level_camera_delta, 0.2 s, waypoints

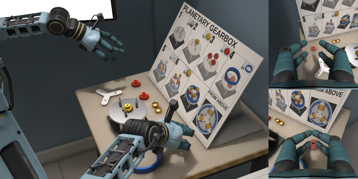R 85 695 720, 49 62 62, 78 0 -62, 0, tips 19 -10 129, 19 4 127, -19 13 131, -19 -14 130. L -100 614 1050, 78 61 9, 11 0 -99, 30, tips 19 23 131, 19 -23 131, -19 -23 131, -19 23 131. Base. Camera 763, -4 59 80, 100 7 0

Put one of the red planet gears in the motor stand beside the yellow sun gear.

R500500500500500500511t500496502i500510504m500500501r500500501 L500500500500501498499t500501499i500500500m500500500r500500500 B500499500
